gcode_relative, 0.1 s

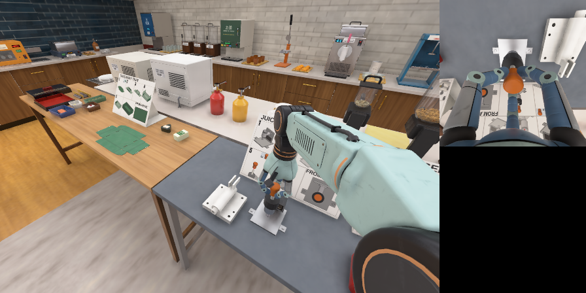R 435 409 168, 0 0 -100, 36 93 0, 18, tips 0 -16 146, 15 9 146, -16 9 146. Base. Camera 39 270 622, 58 56 -59, 69 -72 0

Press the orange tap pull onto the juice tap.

G91 G1 X0.0 Y0.0 Z0.0 A0.0 B0.0 C0.0 S3.2
M100 (thumb) 0.0 3.0 -1.7
M100 (index) -3.1 -1.9 -2.0
M100 (middle) 4.5 -2.6 -2.1
